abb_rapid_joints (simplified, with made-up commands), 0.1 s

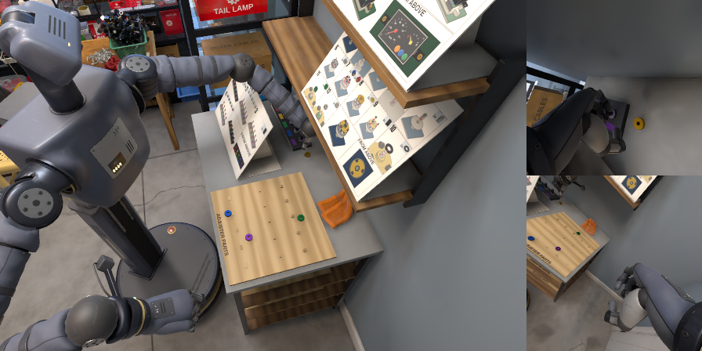R joints 36 77 -19 123 92 -73 -1, 442 -301 351, 0 0 -100, 76 64 0, 11, tips 17 28 107, 17 66 108, 6 43 74, -10 40 66, -21 39 60. L joints 74 47 -108 59 62 -79 106, 543 514 61, -23 -2 -97, -9 -100 4, 21, tips 17 -22 106, 17 -72 107, 7 -44 74, -10 -40 66, -21 -39 60. Torso joints 789. Base. Camera 662 -400 1082, -19 55 -81, 95 31 -1
T_ROB_R: MoveAbsJ [36.3,77.3,-18.9,122.7,91.8,-73.4,-1.3], v10, fine, tool0;
T_ROB_R: g_MoveTo 11.3;
T_ROB_R: Set_thumb [17.0,28.3,106.6];
T_ROB_R: Set_index [17.3,65.9,108.3];
T_ROB_R: Set_middle [6.4,43.3,73.9];
T_ROB_R: Set_ring [-9.6,40.1,65.7];
T_ROB_R: Set_little [-20.9,39.0,59.6];
T_ROB_L: MoveAbsJ [73.9,47.0,-107.9,59.4,62.0,-78.5,105.6], v10, fine, tool0;
T_ROB_L: g_MoveTo 20.9;
T_ROB_L: Set_thumb [16.9,-22.0,106.3];
T_ROB_L: Set_index [16.7,-72.1,107.3];
T_ROB_L: Set_middle [6.5,-43.7,74.5];
T_ROB_L: Set_ring [-10.1,-39.8,66.4];
T_ROB_L: Set_little [-21.3,-39.3,59.8];
Set_torso [789.2];
Set_base [0.0,0.0,0.0];

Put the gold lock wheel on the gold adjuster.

T_ROB_R: MoveAbsJ [36.3,77.3,-18.9,122.8,91.8,-73.4,-1.2], v10, fine, tool0;
T_ROB_R: g_MoveTo 11.6;
T_ROB_R: Set_thumb [17.0,28.4,106.6];
T_ROB_R: Set_index [17.1,65.8,108.2];
T_ROB_R: Set_middle [6.4,43.4,73.1];
T_ROB_R: Set_ring [-9.6,40.0,65.7];
T_ROB_R: Set_little [-21.3,39.1,58.9];
T_ROB_L: MoveAbsJ [72.8,43.8,-107.4,56.1,62.3,-78.5,104.4], v150, fine, tool0;
T_ROB_L: g_MoveTo 20.7;
T_ROB_L: Set_thumb [16.8,-21.8,106.4];
T_ROB_L: Set_index [16.2,-72.1,107.1];
T_ROB_L: Set_middle [6.5,-43.7,74.6];
T_ROB_L: Set_ring [-10.1,-39.7,66.5];
T_ROB_L: Set_little [-21.1,-39.3,59.9];
Set_base [0.1,0.0,0.0];
